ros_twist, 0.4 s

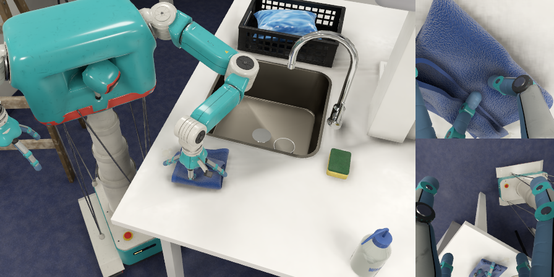R 369 -261 1163, -1 0 -100, -59 81 0, 126, tips 0 -73 123, 72 0 123, 0 72 123, -72 0 123. L 446 190 925, -9 8 -99, 76 -64 -12, 16, tips 0 15 123, 96 0 109, 0 -15 123, -97 0 108. Camera 1139 -107 1923, -60 29 -75, 45 90 0

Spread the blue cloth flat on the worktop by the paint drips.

right_twist: {linear: {x: 0.000, y: 0.000, z: 0.000}, angular: {x: 0.00, y: 0.00, z: 0.00}}
right_gripper: {position: 0.126}
right_thumb: {thumb_x: 0.000, thumb_y: 0.000, thumb_z: 0.000}
right_index: {index_x: 0.000, index_y: 0.000, index_z: 0.000}
right_middle: {middle_x: 0.000, middle_y: 0.000, middle_z: 0.000}
right_ring: {ring_x: 0.000, ring_y: 0.000, ring_z: 0.000}
left_twist: {linear: {x: -0.021, y: 0.016, z: 0.000}, angular: {x: -0.07, y: -0.08, z: 0.00}}
left_gripper: {position: 0.046}
left_thumb: {thumb_x: 0.000, thumb_y: 0.049, thumb_z: -0.001}
left_index: {index_x: 0.000, index_y: 0.000, index_z: 0.000}
left_middle: {middle_x: 0.000, middle_y: -0.047, middle_z: -0.002}
left_ring: {ring_x: 0.000, ring_y: 0.000, ring_z: 0.000}
